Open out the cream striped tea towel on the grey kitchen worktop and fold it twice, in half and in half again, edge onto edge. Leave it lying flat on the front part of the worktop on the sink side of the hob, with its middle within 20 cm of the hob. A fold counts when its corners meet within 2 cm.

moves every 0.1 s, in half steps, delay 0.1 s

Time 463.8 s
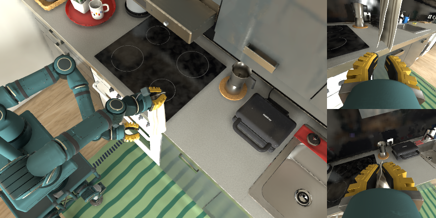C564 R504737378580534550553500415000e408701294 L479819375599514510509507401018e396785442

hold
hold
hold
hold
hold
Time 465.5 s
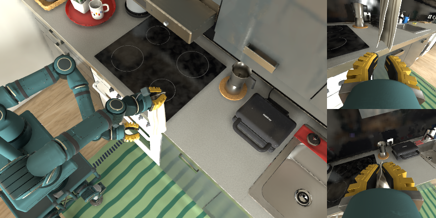C564 R504737378580534550553500415000e408701294 L479819375599514510509507401018e396785442

hold
hold
hold
hold
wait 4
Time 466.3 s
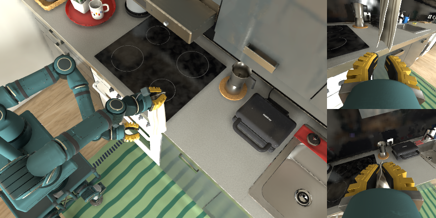C564 R504737378580534550553500415000e408701294 L479819375599514510509507401018e396785442

hold
hold
hold
hold
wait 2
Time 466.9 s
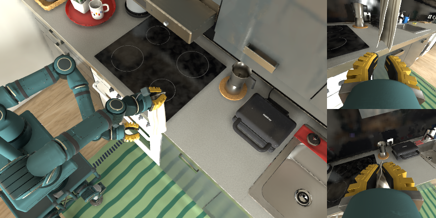C564 R504737378580534550553500415000e408701294 L479819375599514510509507401018e396785442

L503500504
L507498508500504500500
L516498517500508500500
L520498522500510500500
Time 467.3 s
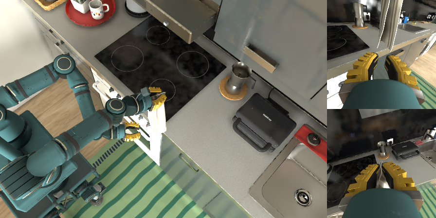C564 R504737378580534550553500415000e408701294 L480819376599514508507507401018e396785443

L522498526500510500500
L523500524500510500500
L525500518500508500500
L524498511500506500500
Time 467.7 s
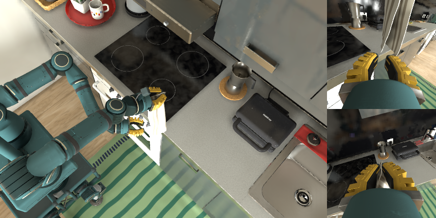C564 R504737378580534550553500415000e408701294 L485819381599514502501507400018e393784446

L525498504
L525500500
L526500498
L525500500
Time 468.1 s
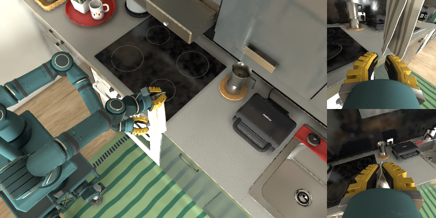C564 R504737378580534550553500415000e408701294 L490819382599514500499507400018e393784446

L525500500
L523500499e509496487
L523500499e513496484
L522500501
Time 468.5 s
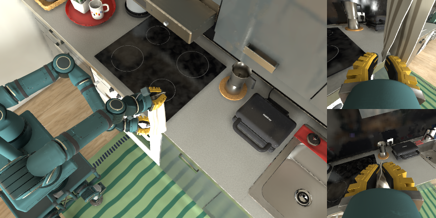C564 R504737378580534550553500415000e408701294 L495819382599514500499507400018e395784443

L516500500
L511500501
L505500498
hold
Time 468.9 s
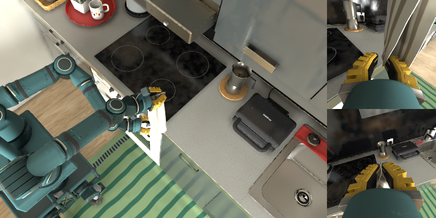C564 R504737378580534550553500415000e408701294 L499819382599514500499507400018e397783441

L500500500
hold
hold
hold
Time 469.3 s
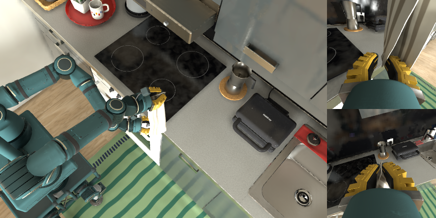C564 R504737378580534550553500415000e408701294 L499819382599514500499507400018e397784441

hold
hold
hold
hold
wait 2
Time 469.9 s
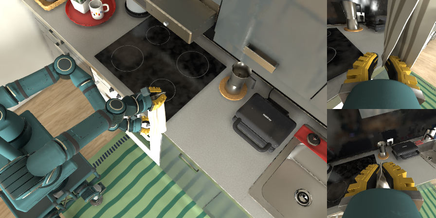C564 R504737378580534550553500415000e408701294 L499819382599514500499507400018e397784441

hold
hold
hold
hold
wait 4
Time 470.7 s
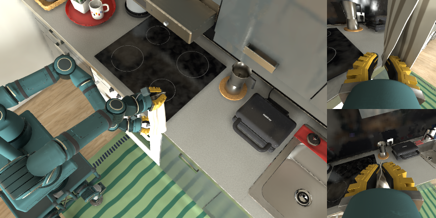C564 R504737378580534550553500415000e408701294 L499819382599514500499507400018e397784441

hold
hold
hold
hold
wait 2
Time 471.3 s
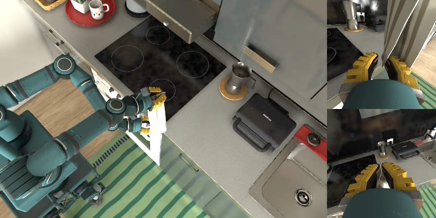C564 R504737378580534550553500415000e408701294 L499819382599514500499507400018e397784441

hold
hold
hold
hold
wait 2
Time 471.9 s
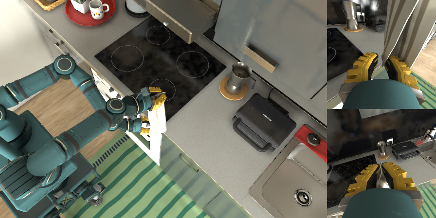C564 R504737378580534550553500415000e408701294 L499819382599514500499507400018e397784441

hold
hold
hold
hold
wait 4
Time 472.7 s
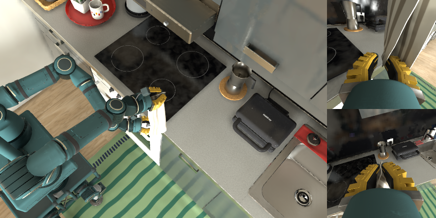C564 R504737378580534550553500415000e408701294 L499819382599514500499507400018e397784441

hold
hold
hold
hold
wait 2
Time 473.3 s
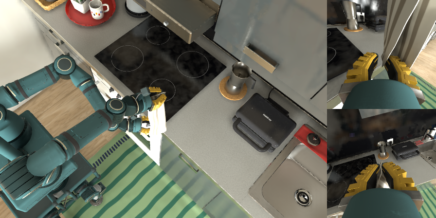C564 R504737378580534550553500415000e408701294 L499819382599514500499507400018e397784441

hold
hold
hold
hold
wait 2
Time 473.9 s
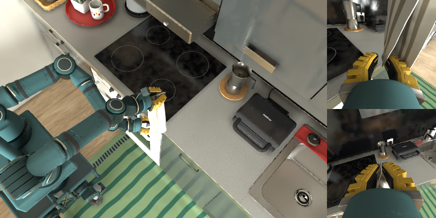C564 R504737378580534550553500415000e408701294 L499819382599514500499507400018e397784441

hold
hold
hold
hold
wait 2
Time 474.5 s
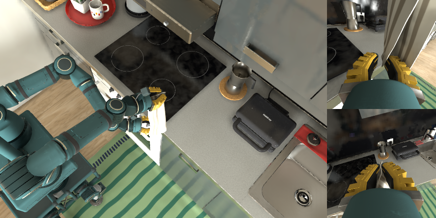C564 R504737378580534550553500415000e408701294 L499819382599514500499507400018e397784441

hold
hold
hold
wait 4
L500500500500500500482
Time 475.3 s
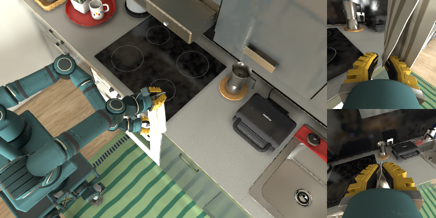C564 R504737378580534550553500415000e408701294 L499819382599514500499507400018e397784441

hold
hold
hold
hold
